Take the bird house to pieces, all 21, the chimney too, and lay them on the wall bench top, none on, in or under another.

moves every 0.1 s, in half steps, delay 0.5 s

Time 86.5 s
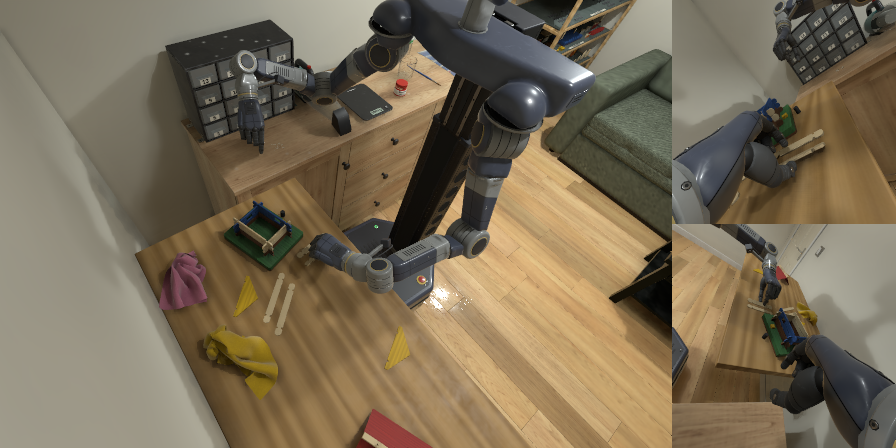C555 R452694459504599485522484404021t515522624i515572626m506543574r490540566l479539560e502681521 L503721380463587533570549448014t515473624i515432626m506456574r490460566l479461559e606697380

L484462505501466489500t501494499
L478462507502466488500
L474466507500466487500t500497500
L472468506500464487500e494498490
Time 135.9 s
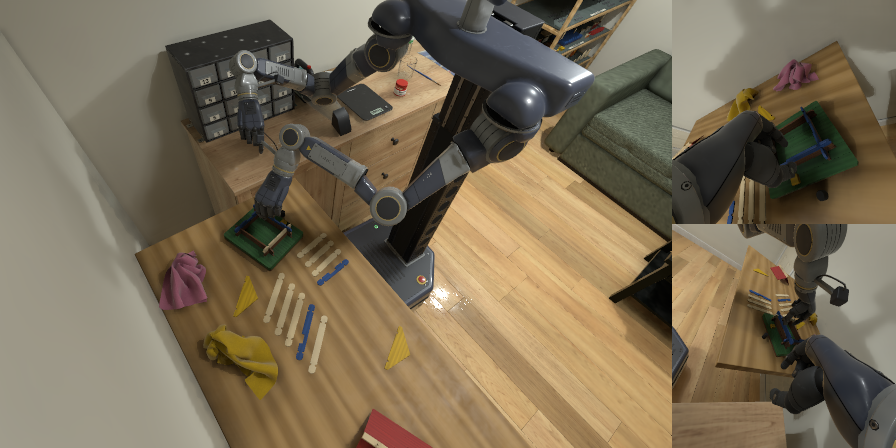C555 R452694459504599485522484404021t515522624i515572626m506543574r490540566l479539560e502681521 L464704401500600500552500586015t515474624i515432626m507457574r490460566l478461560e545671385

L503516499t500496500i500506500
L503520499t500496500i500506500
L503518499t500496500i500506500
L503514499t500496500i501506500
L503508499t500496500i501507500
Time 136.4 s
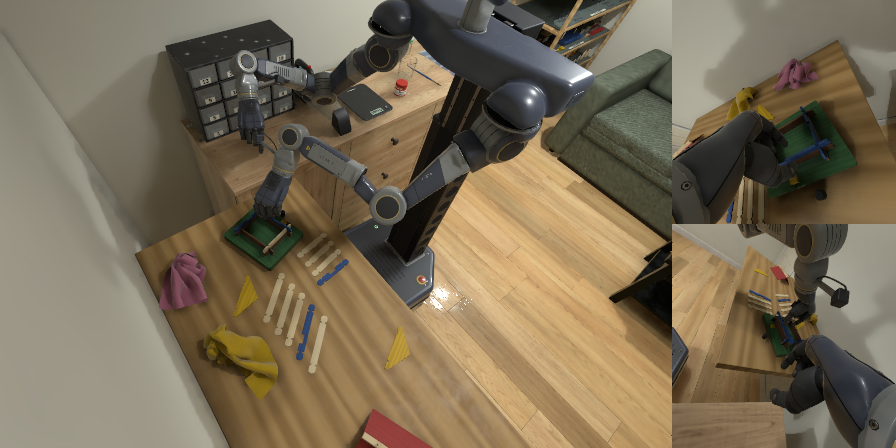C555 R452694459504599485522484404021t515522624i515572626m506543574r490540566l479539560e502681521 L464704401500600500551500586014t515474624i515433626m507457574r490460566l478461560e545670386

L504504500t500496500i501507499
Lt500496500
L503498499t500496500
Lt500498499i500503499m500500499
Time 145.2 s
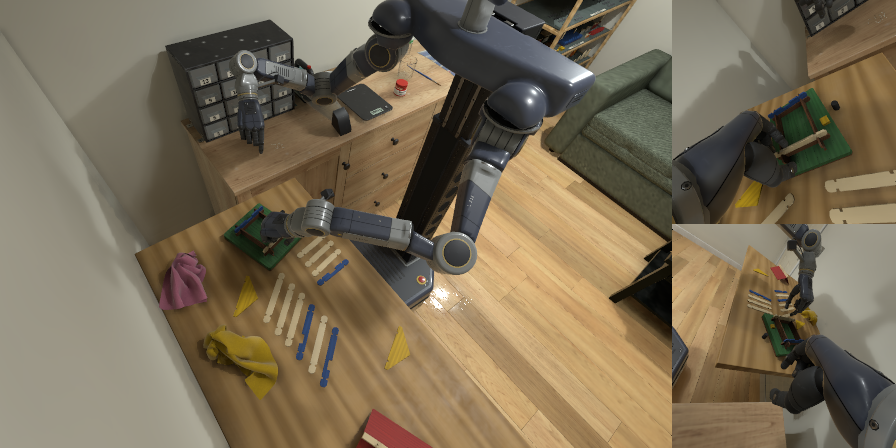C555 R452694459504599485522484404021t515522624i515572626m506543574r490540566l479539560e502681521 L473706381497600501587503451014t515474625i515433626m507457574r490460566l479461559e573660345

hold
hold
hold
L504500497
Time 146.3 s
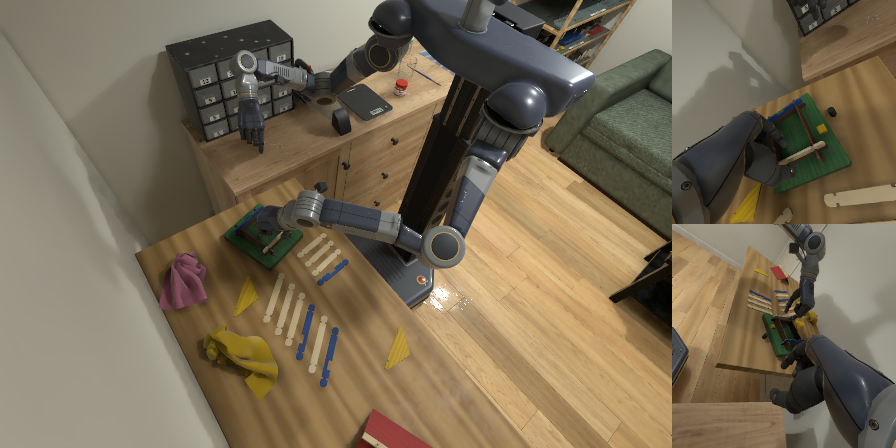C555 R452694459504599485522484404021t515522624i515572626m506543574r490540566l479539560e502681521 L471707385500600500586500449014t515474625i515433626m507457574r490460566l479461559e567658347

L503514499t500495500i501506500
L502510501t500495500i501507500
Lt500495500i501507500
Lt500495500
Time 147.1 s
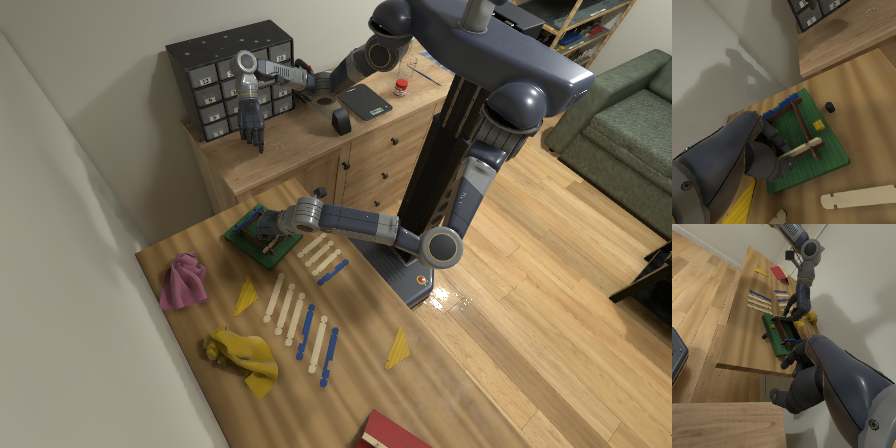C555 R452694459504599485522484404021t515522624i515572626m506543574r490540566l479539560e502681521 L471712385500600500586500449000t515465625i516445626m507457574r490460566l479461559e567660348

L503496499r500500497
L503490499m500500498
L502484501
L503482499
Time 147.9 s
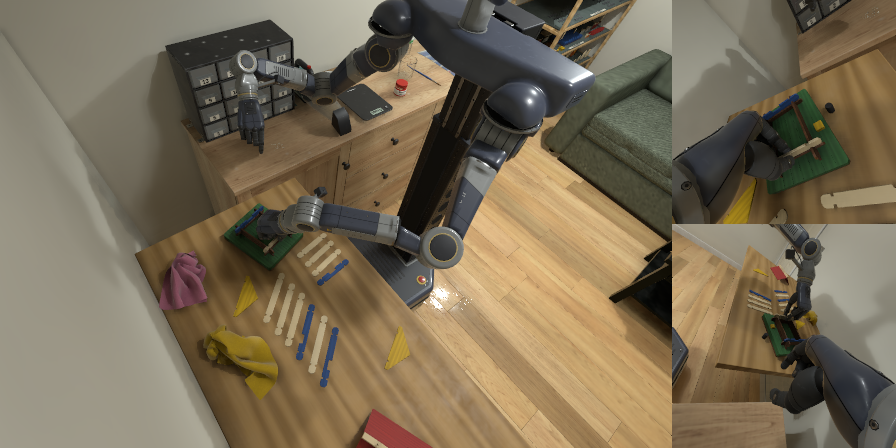C555 R452694459504599485522484404021t515522624i515572626m506543574r490540566l479539560e502681521 L471711385500600500586500449000t515463624i516448626m507457571r490460563l479461557e567660348

hold
L503498499
L505498498502502501500
L517498493505502507500e523508491
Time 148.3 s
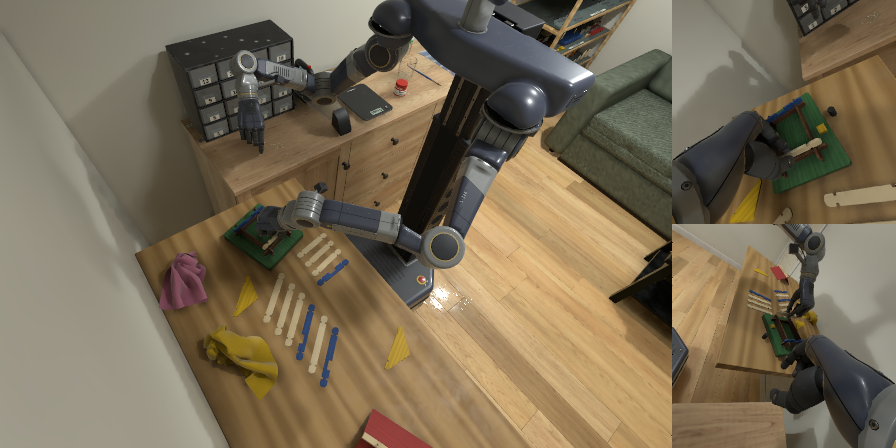C555 R452694459504599485522484404021t515522624i515572626m506543574r490540566l479539560e502681521 L471707385500600500586500449000t515463624i516448626m507457571r490460563l479461557e567659347

L533498484511504513500
L554498470514504516500
L572500461513504518500
L588506453513506518500e610550501
L597512449514506516500e614548514
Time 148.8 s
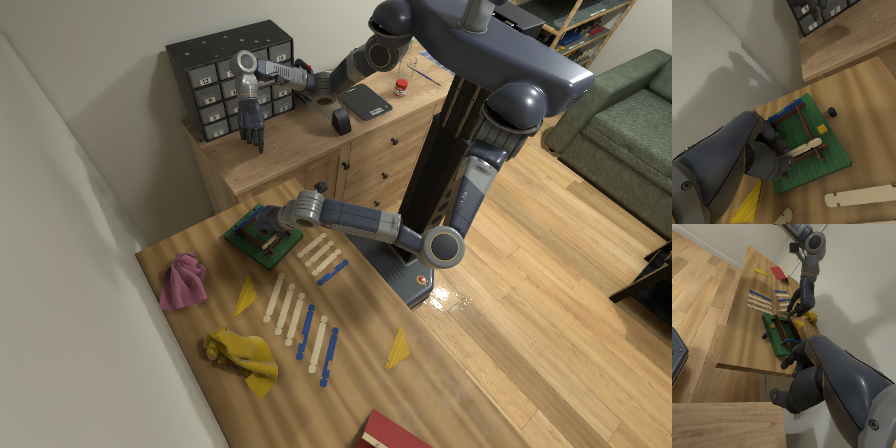C555 R452694459504599485522484404021t515522624i515572626m506543574r490540566l479539560e502681521 L471706384500600500586500448000t515463624i516448626m507457571r490460563l479461557e567659347

L598518447515504515500e609550530
L597522449515506515500e598546542
L593528451514506516500e582542550
L587534455512506515500
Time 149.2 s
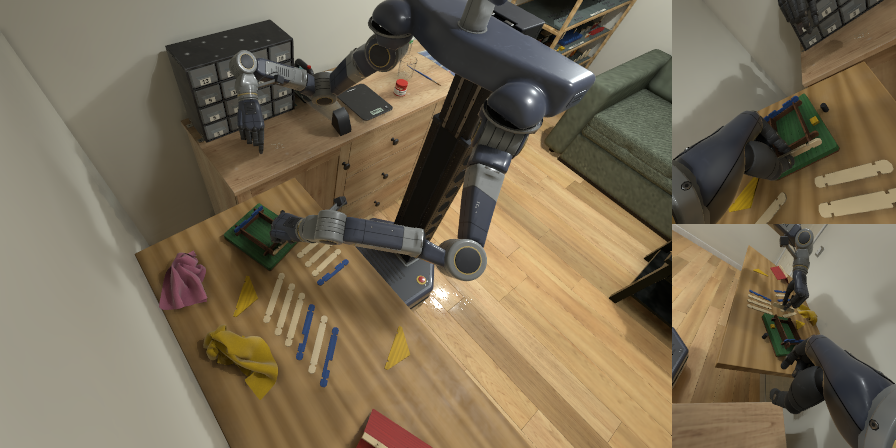C555 R452694459504599485522484404021t515522624i515572626m506543574r490540566l479539560e502681521 L481706379488599509583515447000t515463624i516448626m507457571r490460563l479461557e584667345

L569542464512506515500
L552544473513506514500
L533536484511504510500
L519526490506502505500
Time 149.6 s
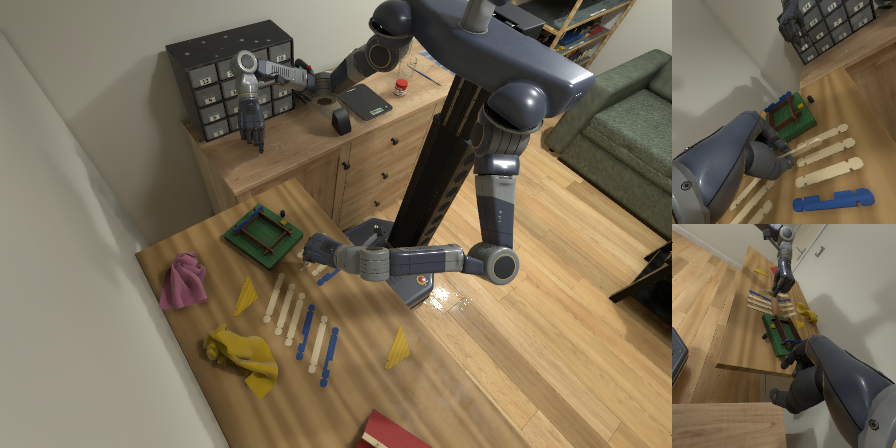C555 R452694459504599485522484404021t515522624i515572626m506543574r490540566l479539560e502681521 L502710368476595520578531446000t515463624i516448626m507457571r490460563l479461557e609678351

L509514496504502502500
L504504500
hold
hold
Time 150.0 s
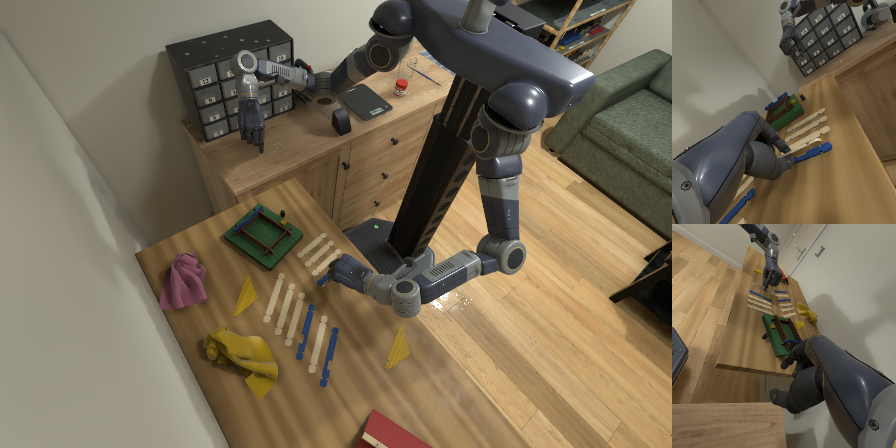C555 R452693459504599485522484404021t515522624i515572626m506543574r490540566l479539560e501681521 L517718360465589530571546447000t515463624i516448626m507457571r490460563l479461557e619685362

Lt501497499i500502499l500500499
Lt500499500i500501500l500500499
L503498499t500501500i500499500l500500501
Lt500502500i500497501l500500501
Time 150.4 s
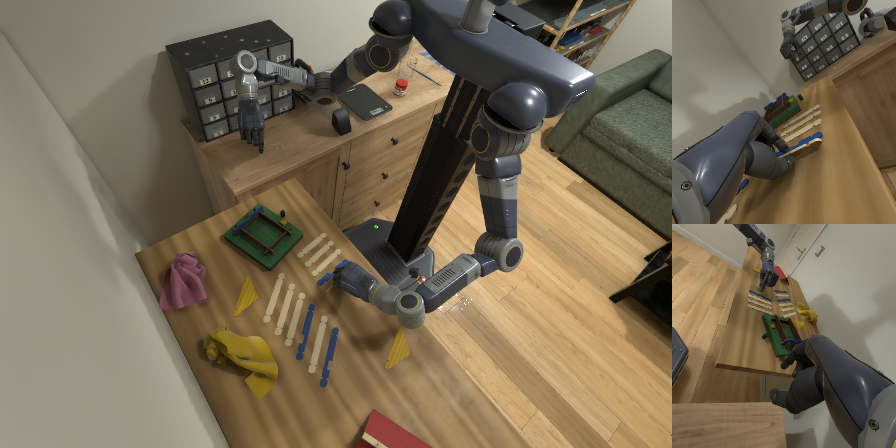C555 R452694459504599485522484404021t515522624i515572626m506543574r490540566l479539560e501681521 L519721359462586533569550448000t515463624i516448626m507457571r490460563l479461557e619687364

Lt500503500i499495501
Lt500504499i498491501
Lt500511499i498482500m500500502r500500502l501500501
Lt500507500
Lm500500503r500500502l501500502
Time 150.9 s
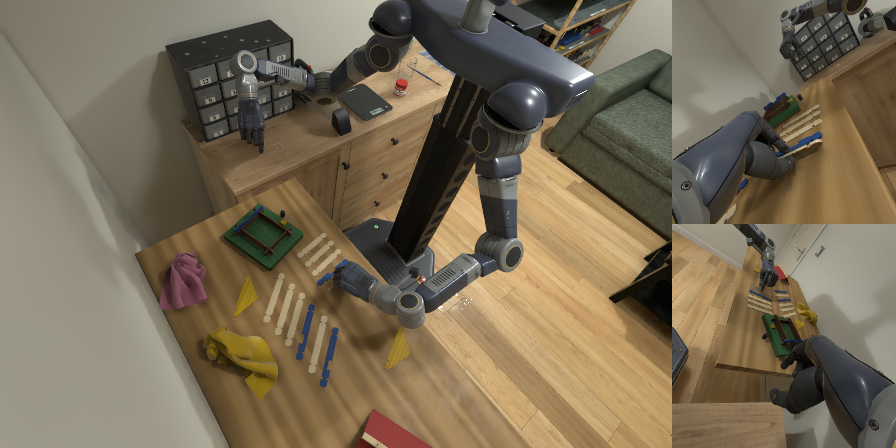C555 R452694459504599485522484404021t515522624i515572626m506543574r490540566l479539560e501681521 L519721359463586533569550448000t515465625i517449626m507457571r490460563l478461557e619687364

Li500498499r500500502
Lt500503501
Lt500504501
hold
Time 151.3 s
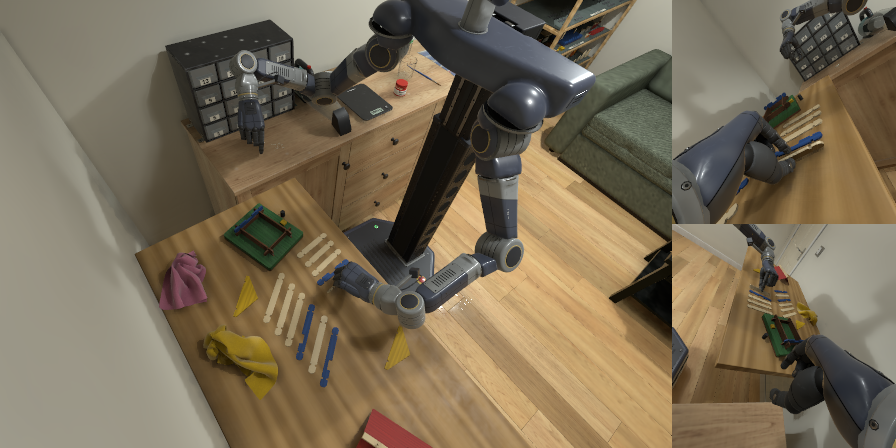C555 R452694459504599485522484404021t515522624i515572626m506543574r490540566l479539560e501681521 L519721358463586533569550448005t515469624i516442627m507457571r490460563l478461558e619687364

L503500499t500505501
L505500498
L509496496
L513492493t500505501
L514486491t500504500
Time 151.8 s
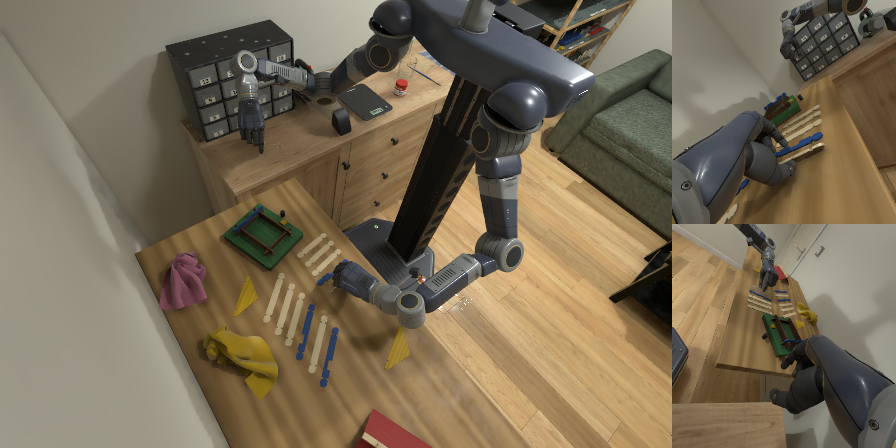C555 R452694459504599485522484404021t515522624i515572626m506543574r490540566l479539560e501681521 L519721358463586533569550448012t515472624i515432626m507457574r490460566l479461560e619687364

L510480494498500499500t500500499e508488489
L487478507496498495500t500498499
L461480523491498491500t500497500
L437480535489498487500
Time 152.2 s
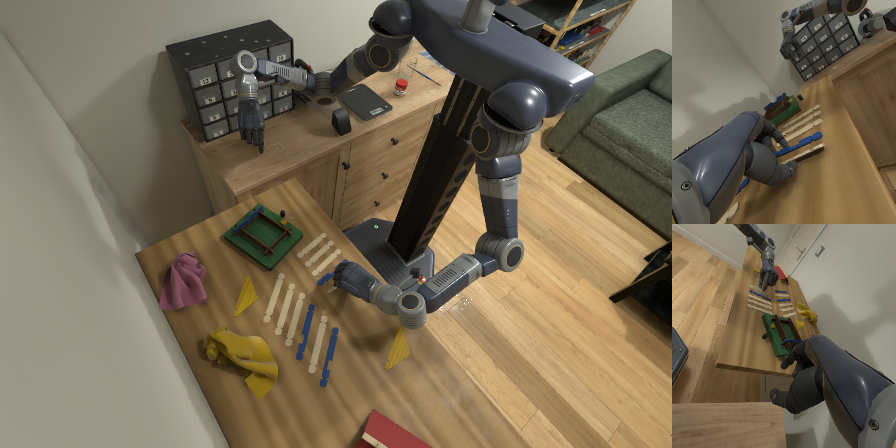C555 R452694459504599485522484404021t515522624i515572626m506543574r490540566l479539560e501681521 L520720358463587533569550448014t515473625i515433626m507457574r490460566l479461560e620686364

L419476543490496486500
L411476550490496488500e435470452
L407478553490496488500e421464452
L405480552490496488500e409462459
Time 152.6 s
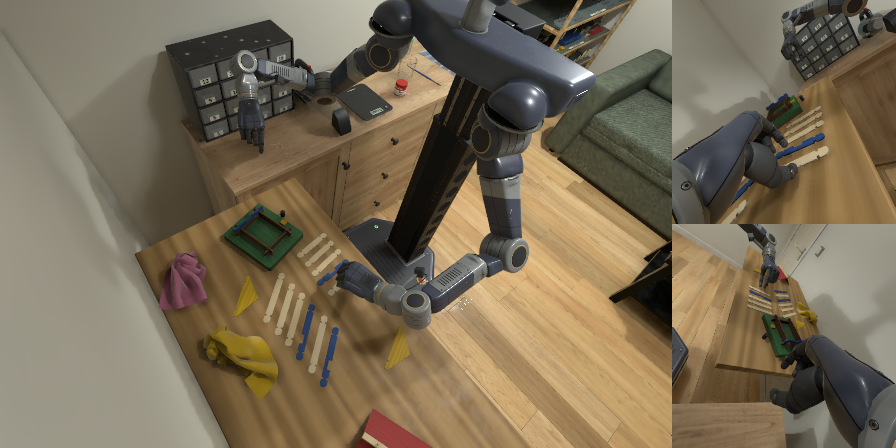C555 R452693459504599485523484404021t515522624i515572626m506543574r490540566l479539560e502681521 L520717357464588532571548448016t515476624i515433626m507457574r490460566l479461560e621685362

L403480551489496490500e399458470
L403482551489494490500e391454479
L403484551489494490500
L403484551489496490500
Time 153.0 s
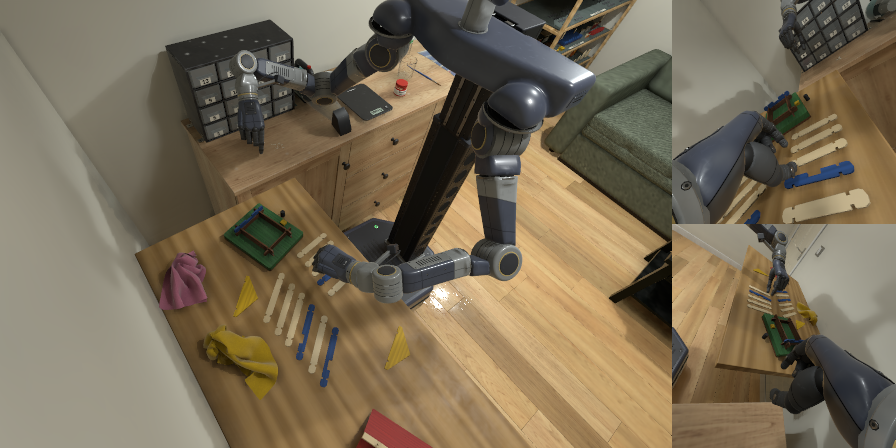C555 R452694459504599485522484404021t515522624i515572626m506543574r490540566l479539560e502681521 L503713366473593524576536446014t515474625i515433626m507457574r490460566l479461560e610680353

L403484551489496487500
L406486550489496487500e381442537
L410488548489496490500e387444552
L422494541489496490500
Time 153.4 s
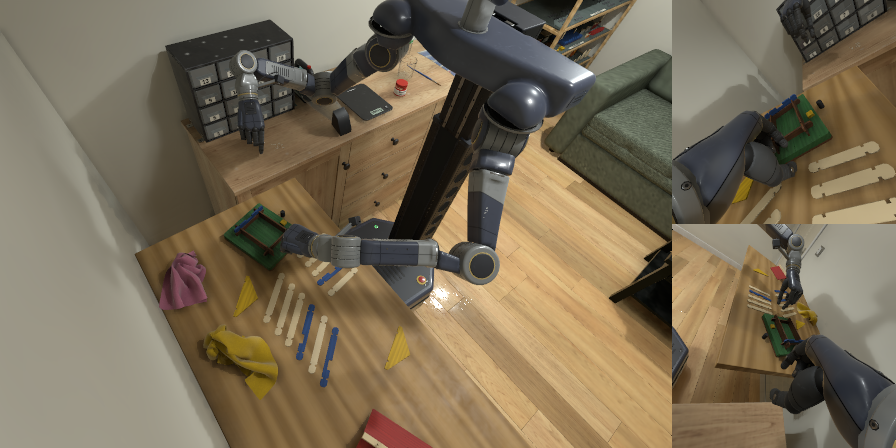C555 R452694459504599485522484404021t515522624i515572626m506543574r490540566l479539560e502681521 L482709377482597516580524446014t515474625i515433626m507457574r490460566l479461560e588670346

L438500533489496490500
L458502523492496494500
L475502514496496495500
L491502504
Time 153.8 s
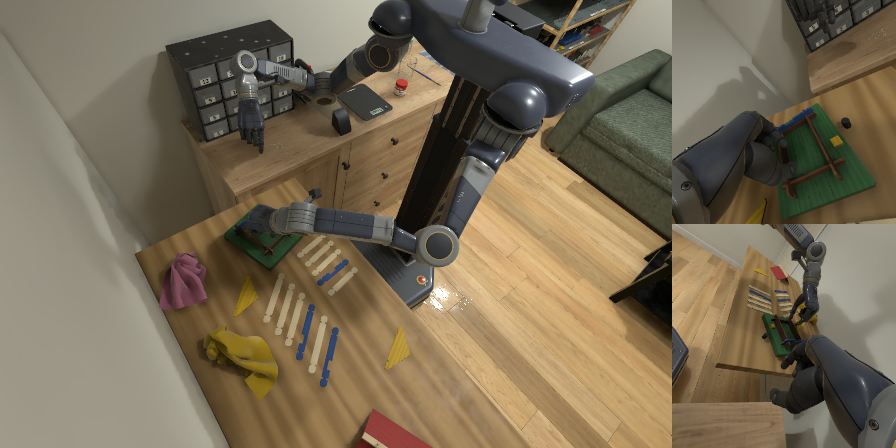C555 R452694459504599485522484404021t515522624i515572626m506543574r490540566l479539560e502681521 L461706388491599508583511446014t515474625i515433626m507457574r490460566l479461560e562659351

hold
hold
L503498499
hold
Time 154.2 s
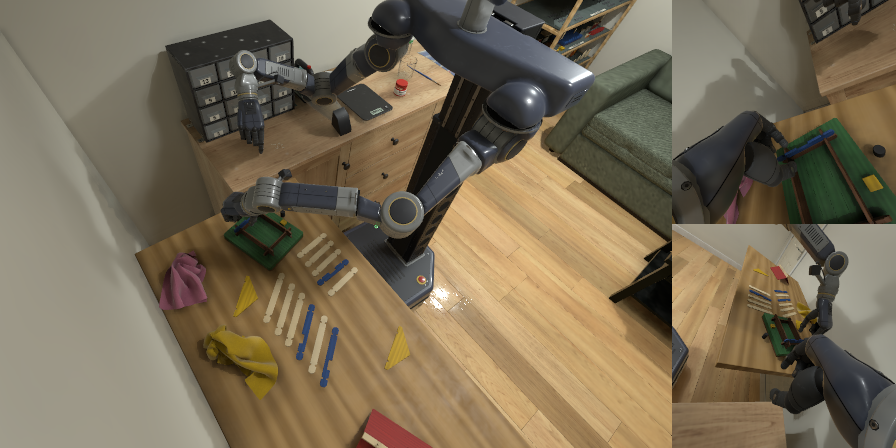C555 R452694459504599485522484404021t515522624i515572626m506543574r490540566l479539560e502681521 L447706395499600501585501448014t515474625i515433626m507457574r490460566l479461560e544651364

L502500501t500495500i500506500
L503508499
L504514500t500495500i501507500
L504518500t500495500i501507500
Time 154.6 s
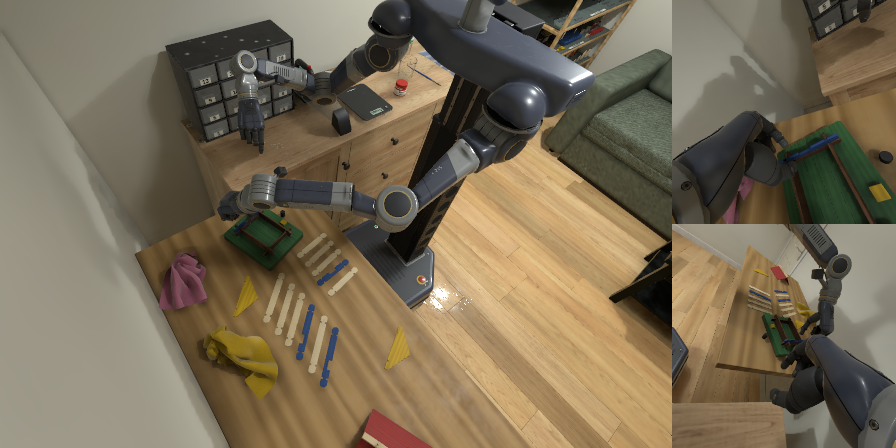C555 R452694459504599485522484404021t515522624i515572626m506543574r490540566l479539560e502681521 L445706396500600500586500449014t515474625i515433626m507457574r490460566l479461560e543650366

L503518499t500495500i501507500
L503514499t500495500i501507500
L504508500t500495499i501507499
L504504500t500495500
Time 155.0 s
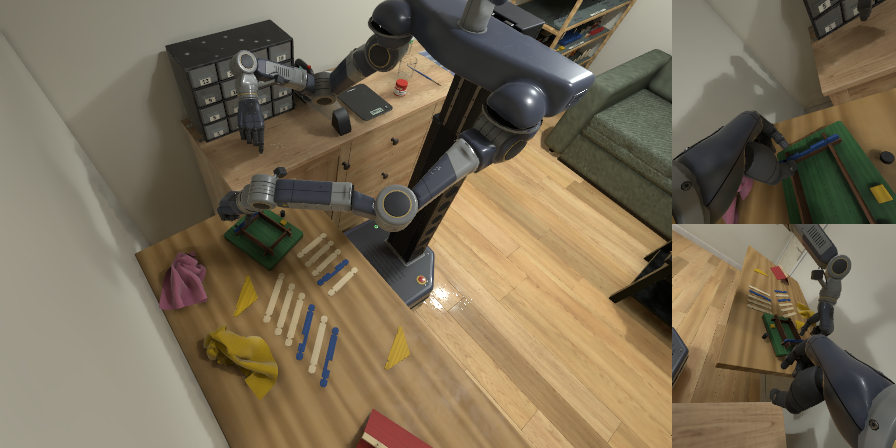C555 R452694459504599485522484404021t515522624i515572626m506543574r490540566l479539560e502681521 L445707396500600500586500449009t515470625i515437626m507457574r490460566l479461560e542650367

Li500502500
Lt500497499i500504499m500500499r500500499l500500499
Lm500500498r500500498l500500498
Lm500500497r500500497
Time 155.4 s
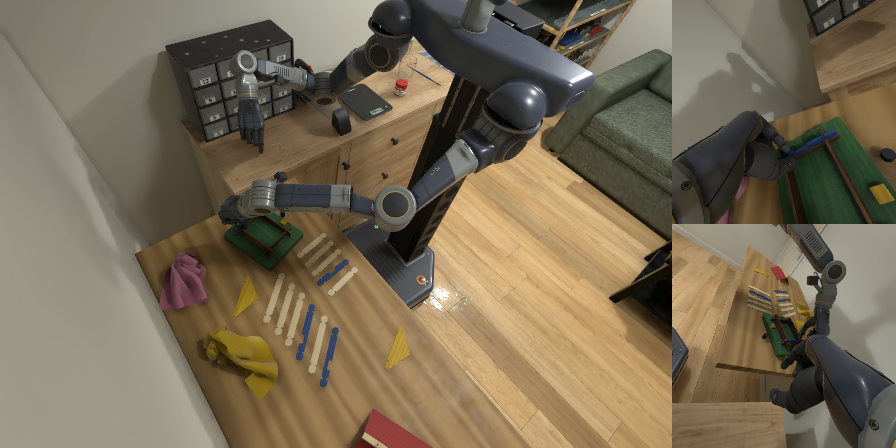C555 R452694459504599485522484404021t515522624i515572626m506543574r490540566l479539560e502681521 L445711396500600500586500449000t515465625i516444626m507457574r490460566l479461560e542652368

L503498499l500499498
L503494499
L504490500
L504484500
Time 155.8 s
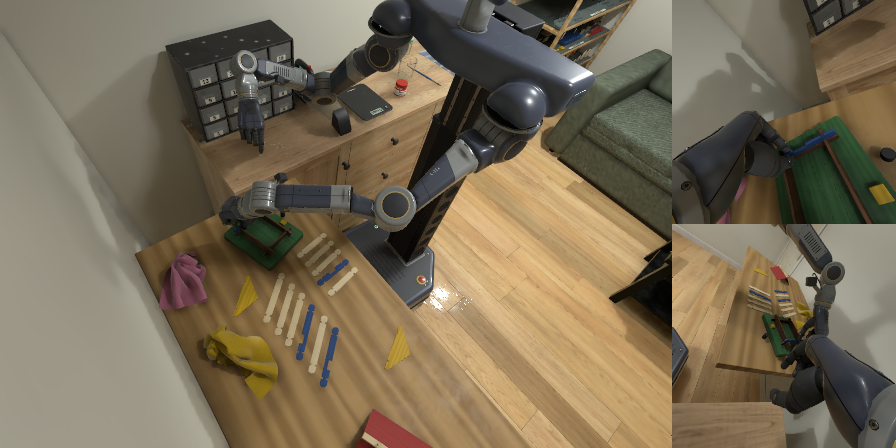C555 R452694459504599485522484404021t515522624i515572626m506543574r490540566l479539560e502681521 L445712396500600500586500449000t515462625i516446626m507457574r490460566l479461560e542652368

L503480499
L503478499
L504478500
L504484500
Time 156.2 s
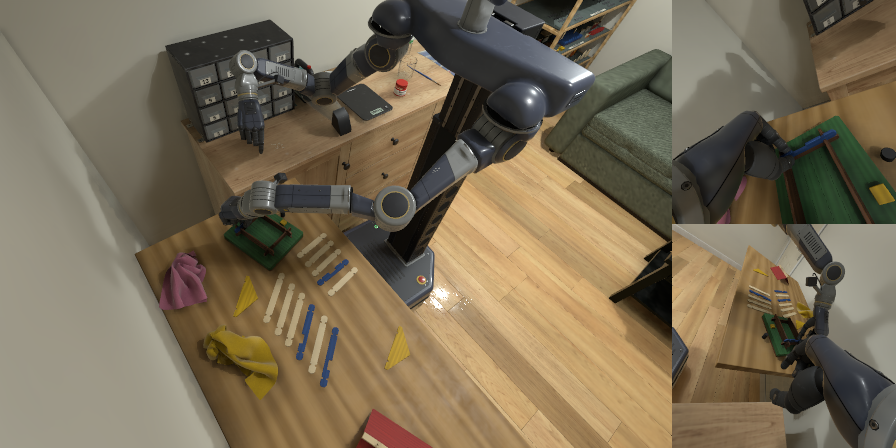C555 R452694459504599485522484404021t515522624i515572626m506543574r490540566l479539560e502681521 L445712396500600500586500449000t515463624i516447626m507457571r490460563l478460557e542652368

hold
hold
hold
L515498492504502505500
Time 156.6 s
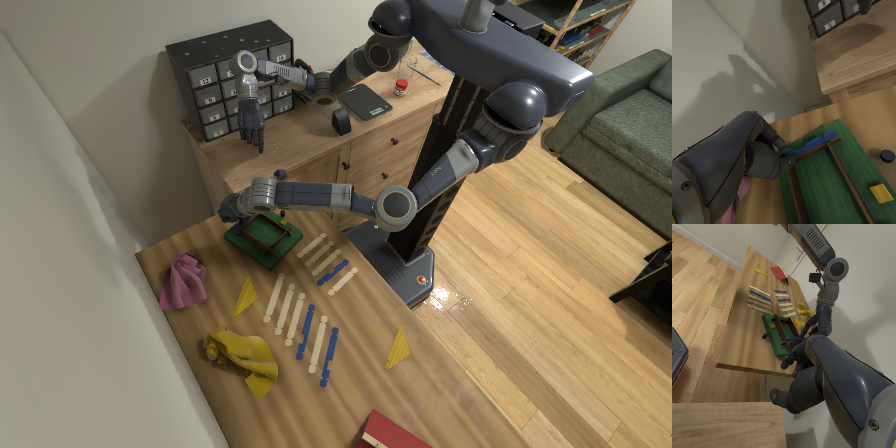C555 R452694459504599485522484404021t515522624i515572626m506543574r490540566l479539560e502681521 L445708396500600500586500449000t515463624i516447626m507457571r490460563l478460557e542651367

L530498482506504510500e536518460
L552498466508504511500e559526443
L571498456510504512500e578536437
L584498447510502512500e594542441
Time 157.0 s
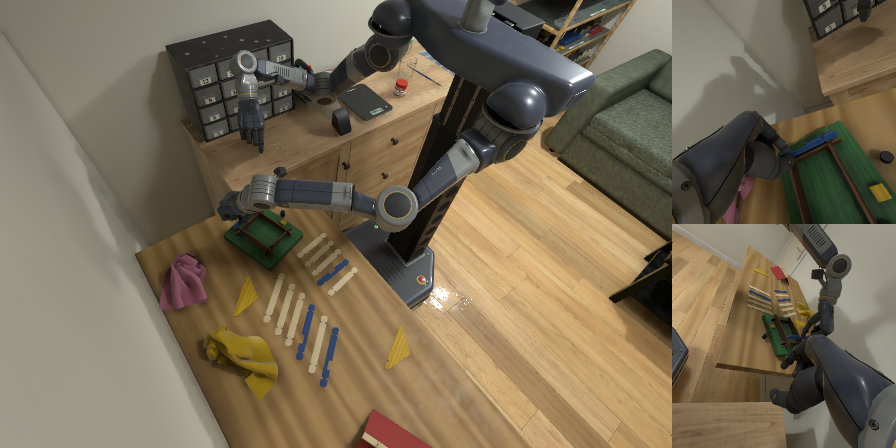C555 R452694459504599485522484404021t515522624i515572626m506543574r490540566l479539560e502681521 L445706396500600500586500449000t515463624i516447626m507457571r490460563l478460557e543650366

L592500444510502512500e604548453
L593504443511504510500e606546465
L594508441511504510500e603544479
L594510441511504510500e603544493
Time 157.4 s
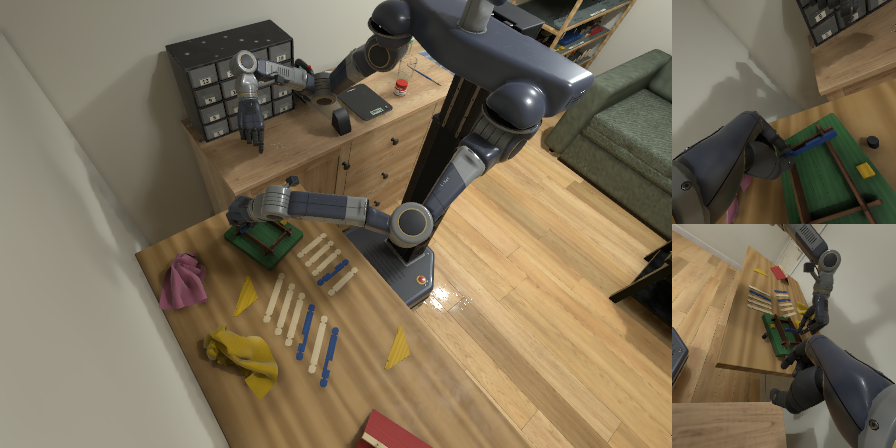C555 R452694459504599485522484404021t515522624i515572626m506543574r490540566l479539560e502681521 L453706391493600505584508447000t515463624i516447626m507457571r490460563l478460557e550654358

L594512441509504509500e599544504
L594514441509504509500e592540514
L594514441511504510500e586536520
L591514442510504512500e577530525
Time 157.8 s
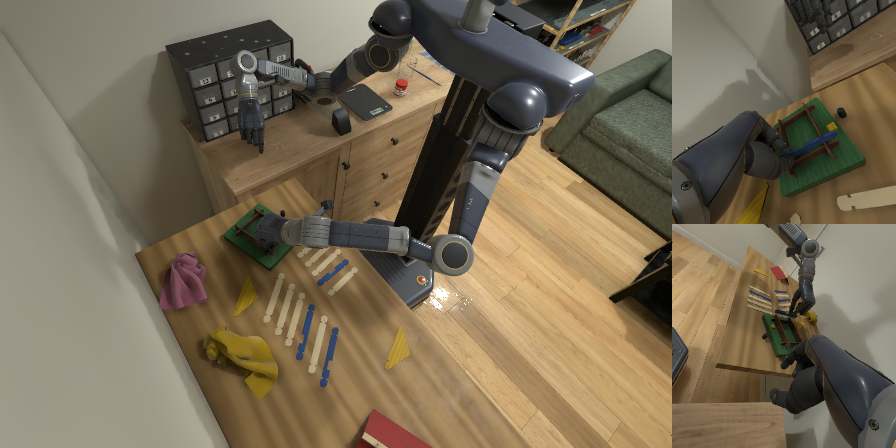C555 R452694459504599485522484404021t515522624i515572626m506543574r490540566l479539560e502681521 L472706378484598512582520446000t515463624i516447626m507457571r490460563l478460557e573664347

L591518442509506509500
L590524443509506509500
L584532447511504510500
L568536456511504510500
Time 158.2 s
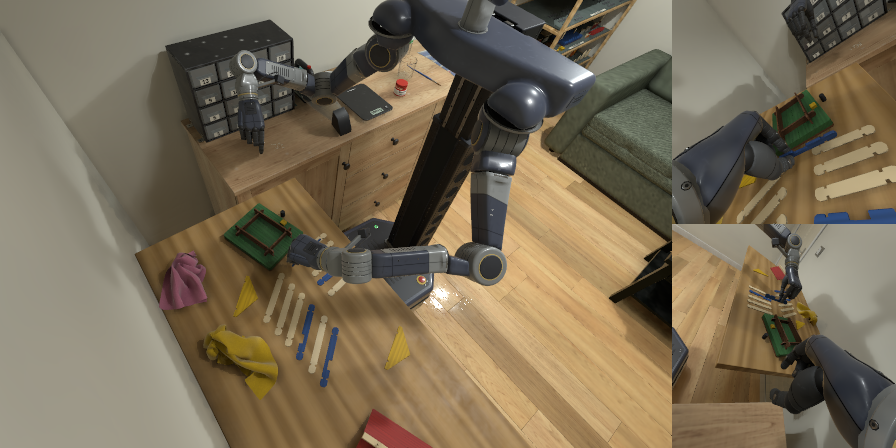C555 R452693459504599485522484404021t515522624i515572626m506543574r490540566l479539560e502681521 L492709366476595520579531446000t515463624i516448626m507457571r490460563l478460557e596674347

L551538468509504509500e513508514
L533532479505504507500e504502505
L522522489504502505500
L511510497
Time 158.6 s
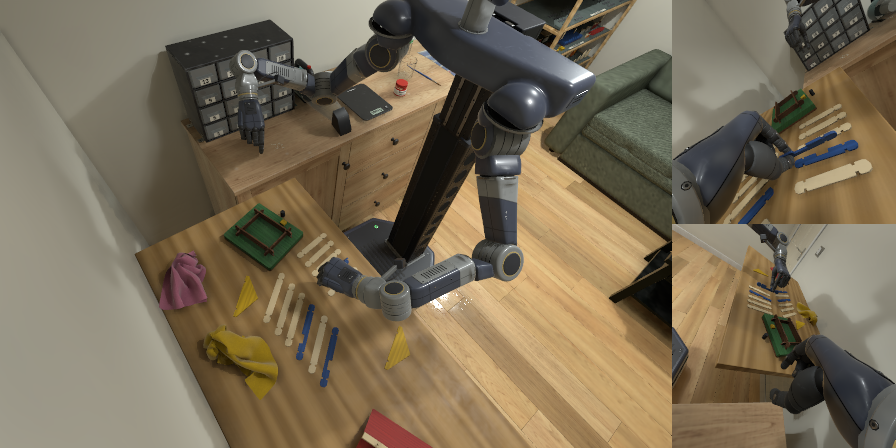C555 R452693459504599485522484404021t515522624i515572626m506543574r490540566l479539560e502681521 L511713353468591527574541447000t515463624i516448626m507457571r490460563l478460557e612680354

hold
L502500501
hold
Lt501498499i501502499m500500499r500499499
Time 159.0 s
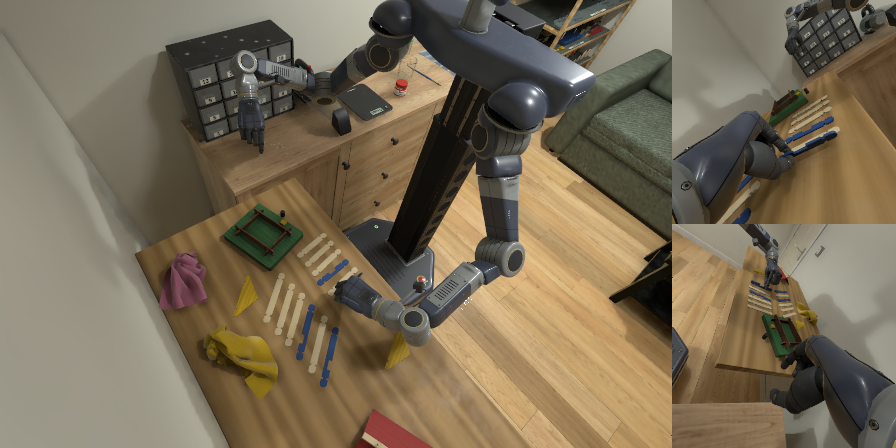C555 R452693459504599485522484404021t515522624i515572626m506543574r490540566l479539560e502681521 L520720347463587533569550448000t515463624i516448626m507457571r490460563l478460557e616683359

Lt500499500i500501500m500500499r500500499
L503498499t500501500i500499500m500500501r500501500
Lt500502500i500498500m500500501r500501501
Lt500504500i500497500
Lt500505500i499495500
Lt500511500i498486500m500500501r500499501l500500501
